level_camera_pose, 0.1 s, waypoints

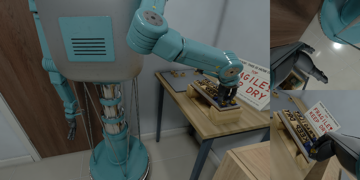R 368 367 490, 0 100 0, 85 0 52, 17, tips 16 31 124, 21 63 125, 4 63 125. L -435 726 611, -4 57 -82, 25 -79 -56, 96, tips 15 12 123, 21 -106 124, 4 -106 125. Base. Camera 1268, -1 52 85, 100 3 0
R592592372500600500585500552017t500500500i500500500m500500500 L391682403496557418525421444096t500500500i500500500m500500500 B500500500

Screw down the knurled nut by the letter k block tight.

R592592373500600500596500527002t501512496i499493498m501497499 L391682403496558418525421443096
